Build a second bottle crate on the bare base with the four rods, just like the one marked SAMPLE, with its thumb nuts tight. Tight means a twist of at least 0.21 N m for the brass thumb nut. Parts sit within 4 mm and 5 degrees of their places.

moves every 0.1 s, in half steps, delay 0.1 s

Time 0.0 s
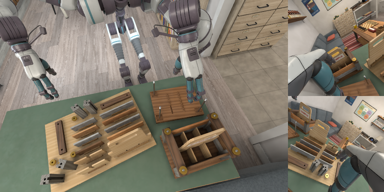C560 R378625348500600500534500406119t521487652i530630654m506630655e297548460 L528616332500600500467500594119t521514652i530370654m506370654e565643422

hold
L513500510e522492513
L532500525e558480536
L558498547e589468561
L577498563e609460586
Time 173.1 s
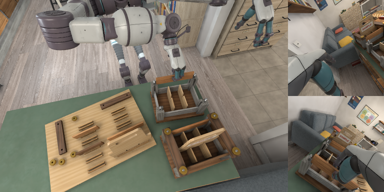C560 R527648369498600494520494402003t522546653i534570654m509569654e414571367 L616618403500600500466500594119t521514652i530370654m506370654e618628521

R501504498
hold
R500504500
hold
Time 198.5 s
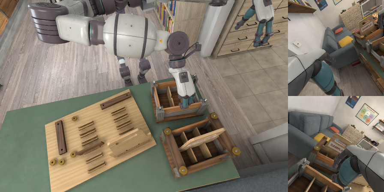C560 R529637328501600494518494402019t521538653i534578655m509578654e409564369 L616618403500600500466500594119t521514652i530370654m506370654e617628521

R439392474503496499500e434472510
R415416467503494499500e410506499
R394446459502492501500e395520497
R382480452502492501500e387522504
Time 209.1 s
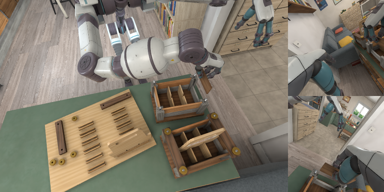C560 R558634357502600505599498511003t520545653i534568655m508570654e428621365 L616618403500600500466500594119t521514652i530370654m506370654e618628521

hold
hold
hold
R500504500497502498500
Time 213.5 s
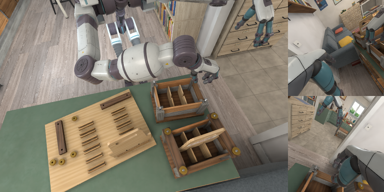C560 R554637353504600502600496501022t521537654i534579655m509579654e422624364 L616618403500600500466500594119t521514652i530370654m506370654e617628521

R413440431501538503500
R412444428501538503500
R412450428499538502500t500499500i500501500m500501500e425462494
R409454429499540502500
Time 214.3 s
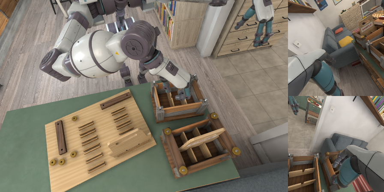C560 R514615323503600500584498446024t521536653i534580655m509581655e392609361 L616618403500600500466500594119t521514652i530370654m506370654e617628521

R413476431499534502500e448476507
R415482432499532502500e455482506
R420492435501532503500
R423502437501530503500
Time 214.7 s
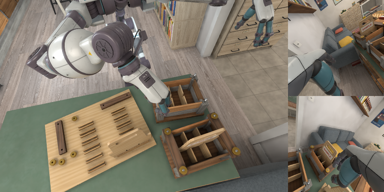C560 R496610308502600500568498426024t521536653i534580655m509581655e380605362 L616618403500600500466500594119t521514652i530370654m506370654e618628521

R428504440499526502500t500499500i500501500m500501500
R430514446499522502500
R433522448499520502500e468500507
R440528452499518502500
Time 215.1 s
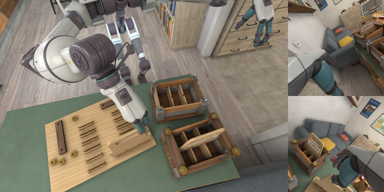C560 R480612295501600500552499415026t521535653i534581655m509581655e372605364 L616618403500600500466500594119t521514652i530370654m506370654e618628521

R446530457499514502500
R457532466499510502500
R468526475499508502500
R484516488
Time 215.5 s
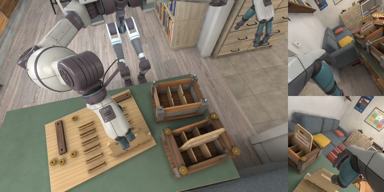C560 R469618286501600500544500410026t521535653i534581655m509582655e366607365 L616618403500600500466500594119t521514652i530370654m506370654e617628521

hold
hold
hold
R500506500
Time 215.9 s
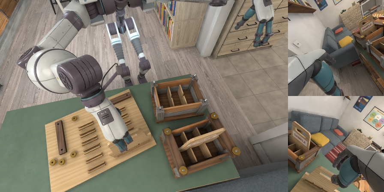C560 R468620285500600500543500410026t521535653i534581655m509582655e365608366 L616618403500600500466500594119t521514652i530370654m506370654e617628521

R500514500
R500532500
R500548500
R500556500e488522505
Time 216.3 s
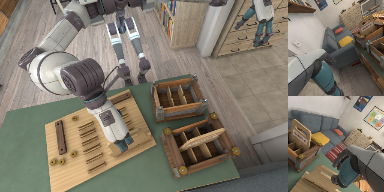C560 R468624285500600499543500410026t521535653i534581655m509582655e365610366 L616618403500600500466500594119t521514652i530370654m506370654e617628521

R500556500e488520505
R499556502e491524504
R500556500t500501500i500497500m500498500e494526503
R500550500t500505500i500494500m500495500e490524506
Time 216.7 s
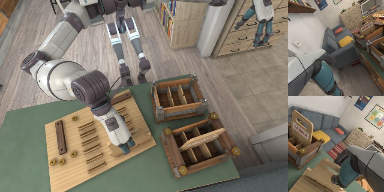C560 R468637285500600499543500410026t521535653i534581655m509582655e362615367 L616618403500600500466500594119t521514652i530370654m506370654e617628521

R500546500m500495500e494520503
R500526500i500494500m500495500
Rt500504500i500494500m500495500
Ri500494500m500495500
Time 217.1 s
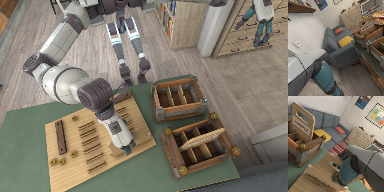C560 R468644285500600500543500410015t521540653i534574655m509576655e361619368 L616618403500600500466500594119t521514652i530370654m506370654e618628521

R499500502t500504500i500494500m500495500
Rt500504500i500493500m500494500
Rt500499500i500498499m500494500
Rm500494500
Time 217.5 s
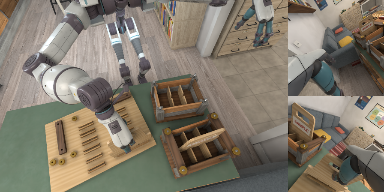C560 R468644286500600499543499410006t521542654i534569656m509569655e361619368 L616618403500600500466500594119t521514652i530370654m506370654e618628521

Rt501511497i498493498m499497498
Rt502523493i498489497m499494496
Rt503530489i497485495m498490494
R500502500m499489494
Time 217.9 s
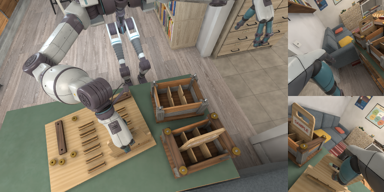C560 R468644286500600499543499410004t521543653i534567655m509568655e361619368 L616618403500600500466500594119t521514652i530370654m506370654e618628521

R500498500i496484494m499488494
R500474500
R501448498i495484493
R502432501
R501436503
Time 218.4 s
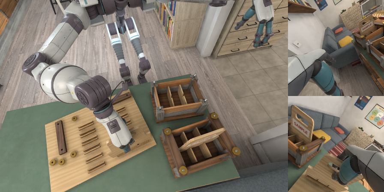C560 R468639285500600499542499409003t522543653i535567656m510567654e362617367 L616618403500600500466500594119t521514652i530370654m506370654e618628521

R500458500
hold
hold
R500500500
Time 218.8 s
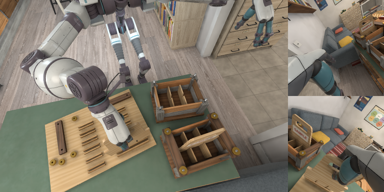C560 R468630285500600500543499410003t521544653i533566655m510568655e363614366 L616618403500600500466500594119t521514652i530370654m506370654e618628521

R502494504
R514476515500502500500e509482496
R530454529500506500500e517472494
R547428546500510500500e534462490
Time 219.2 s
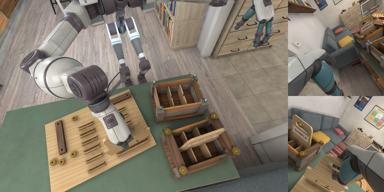C560 R469629286500600500542500409003t521544653i533566655m510568655e364612366 L616618403500600500466500594119t521514652i530370654m506370654e618628521

R562412561500514500500e546454488
R572408572498514499500e559450486
R574416575500514500500e562450489
R578428580500514500500e571450490
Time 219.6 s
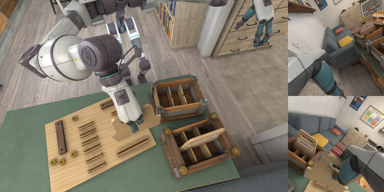C560 R481612299501600499534499406003t521544653i533566655m510568655e373603364 L616618403500600500466500594119t521514652i530370654m506370654e618628521

R584438583499514502500e581452492
R590454589499512502500e585460494
R590460589500512500500e587460497
R586474587502512501500e582464501
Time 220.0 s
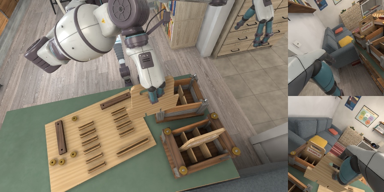C560 R499598317501600498524498403003t521544653i533566655m510568655e389594362 L616618403500600500466500594119t521514652i530370654m506370654e617628521

R582484582500510500500e569440508
R574500575500508500500e549426515
R565510568500506500500e548444514
R558518559500504500500e543456513
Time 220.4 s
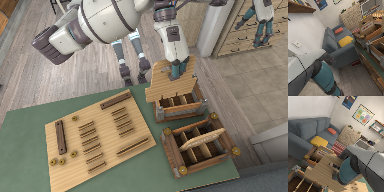C560 R517596335501600498516498401003t521544653i533566655m510568655e404582363 L616618403500600500466500594119t521514652i530370654m506370654e617628521

R552526551500504500500e540470511
R541522540500504500500e533486507
R532522532e530500504
R517510519
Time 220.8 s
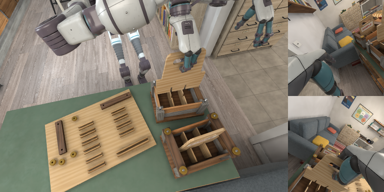C560 R528601346500600497512497401003t521544653i533566655m510568655e413576366 L616618403500600500466500594119t521514652i530370654m506370654e617628521

hold
R498500499501500498500
R498500499
hold
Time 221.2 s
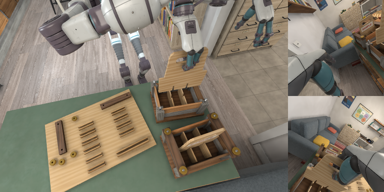C560 R531602348501600498512498401003t521544653i533566655m510568655e415576366 L616618403500600500466500594119t521514652i530370654m506370654e617628521

R500502504500502500500e501490503
R500510507497502501500e500484504
R499520506497502501500e493480505
R499530502t505527490i497484493e495492501
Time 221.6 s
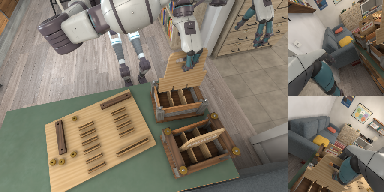C560 R531603349501600497511497401003t521544653i533566655m510568655e415574366 L616618403500600500466500594119t521514652i530370654m506370654e618628521

R500536500
R500542500
R500532500
R500520500
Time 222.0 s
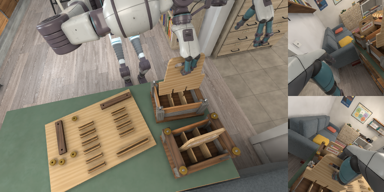C560 R531611349500600497511497401003t521544653i535566655m510568655e414576366 L616618403500600500466500594119t521514652i530370654m506370654e617628521

R500514500
R500514500
hold
hold
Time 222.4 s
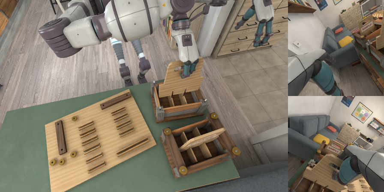C560 R531615349501600497510497401003t521544653i535566655m510568655e414578365 L616618403500600500466500594119t521514652i530370654m506370654e617628521

hold
R499498502
hold
hold
